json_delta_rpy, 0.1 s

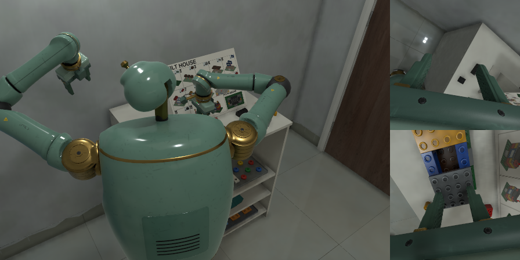R 491 -207 94, 5 -2 -100, 94 33 4, 38. L 505 269 318, 44 0 -90, 61 -74 29, 73. Base. Camera -614 73 926, 77 -17 -61, -21 -98 2

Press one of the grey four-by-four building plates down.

{"right": {"position": {"x": 0.1, "y": -0.3, "z": 0.5}, "rotation": {"roll": 1.4, "pitch": 0.4, "yaw": -0.2}}}
